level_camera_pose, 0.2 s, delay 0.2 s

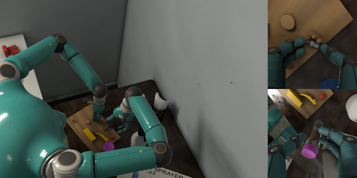R 74 1404 745, -25 95 -17, 97 25 -5, 26, tips 0 -22 146, 12 21 147, -12 21 147. L -9 1591 916, 0 100 -1, 18 1 98, 31, tips 0 24 145, 12 -24 146, -12 -24 147. Base. Camera 2300, 9 82 57, 99 -11 0
R519851436475595483597525495026t500500500i500500500m500500500 L498898479500600499518501598031t500500500i500500500m500500500 B500500500

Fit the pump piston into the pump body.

L498898479500600496517504598029i500502500m500501500
